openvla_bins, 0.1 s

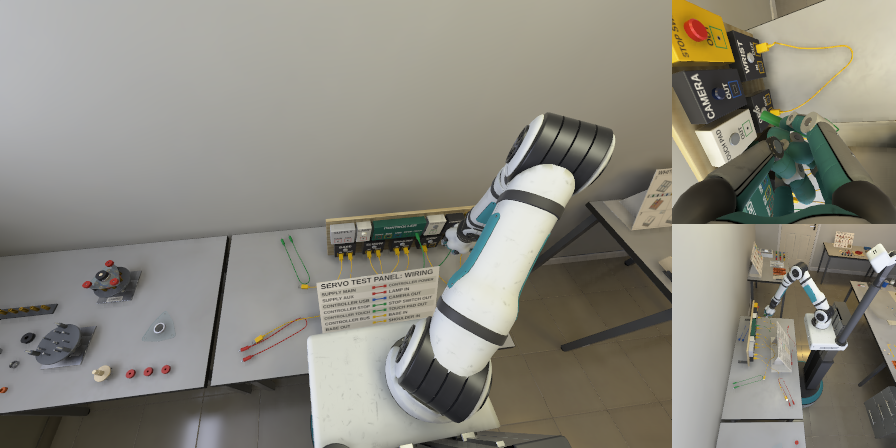R 442 81 1000, 14 31 94, -84 54 -5, 18, tips 0 33 86, 6 -3 144, -5 -10 125, -5 4 144, 18 6 101. Base. Camera 1875, 0 -60 -80

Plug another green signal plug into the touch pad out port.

126 127 128 127 126 123 37 128 128 128 128 128 128 128 128 128 128 128 128 128 128 128 128 128 128
